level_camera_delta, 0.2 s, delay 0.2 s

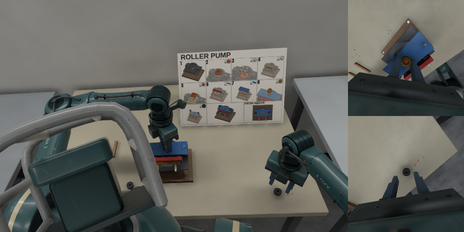R 280 762 438, 0 100 1, 80 1 -60, 42. L -78 691 561, 0 100 0, 50 0 -87, 25. Base. Camera 814, -5 70 71, 100 7 0

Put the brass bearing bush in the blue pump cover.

R500500500500500500500 L500502500500500500475 B500500500
